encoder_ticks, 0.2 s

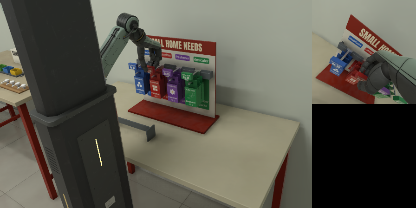R joints 106 10 123 10 -97 -11, -3 -494 1049, 1 0 -100, -1 -100 0, 32, tips 19 31 148, 31 81 150, 8 82 149, -13 49 79. Torso joints 751. Base. Camera -842 442 1522, 58 -66 -47, -78 -62 -9
3249,2165,3448,2156,942,1924,32,19,31,148,31,81,150,8,82,149,-13,49,79,751,0,0,2048

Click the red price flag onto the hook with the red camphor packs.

3249,2171,3453,2156,931,1926,41,19,25,148,31,87,150,8,88,149,-13,48,80,751,0,0,2048
